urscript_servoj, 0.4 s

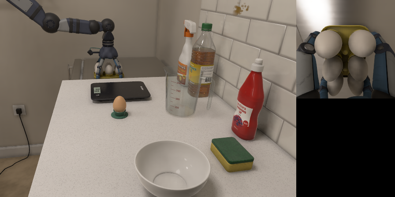R joints -7 40 54 1 -95 -38, 509 65 865, 0 0 -100, 71 71 0, 150, tips 0 -85 146, 83 0 147, 1 83 147, -84 -1 147. Torso joints 438. Base. Camera 430 -1211 1281, 21 89 -41, 98 -22 4
servoj([-0.1283, 0.7023, 0.9476, 0.0127, -1.6518, -0.6706])
rq_move(0)
set_thumb([0.000, -0.085, 0.146])
set_index([0.083, 0.000, 0.147])
set_middle([0.001, 0.083, 0.147])
set_ring([-0.084, -0.001, 0.147])
set_torso([0.438])
set_base([0.000, 0.000, 0.0000])

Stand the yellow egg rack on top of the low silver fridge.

servoj([-0.1293, 0.6978, 0.9443, 0.0182, -1.6408, -0.6752])
rq_move(23)
set_thumb([0.000, -0.077, 0.149])
set_index([0.069, -0.001, 0.151])
set_middle([-0.005, 0.066, 0.152])
set_ring([-0.067, 0.004, 0.152])
